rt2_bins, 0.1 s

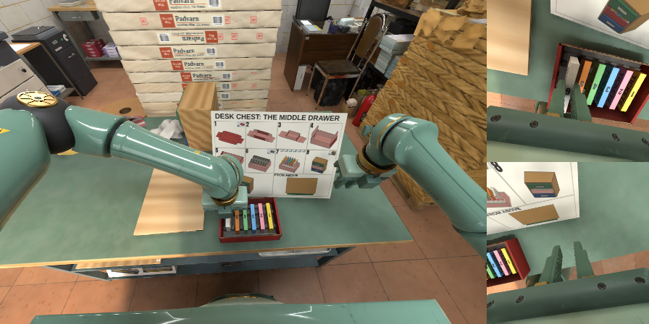R 394 -290 165, 17 1 -98, -2 -100 -1, 20. L 357 37 82, 6 0 -100, 2 -100 0, 11. Base. Head -2 50. Camera 130 -3 589, 64 -2 -77, -3 -100 0

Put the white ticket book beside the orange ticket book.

0 128 128 128 128 128 128 208 128 128 124 128 126 127 255 128 128 128 128 128
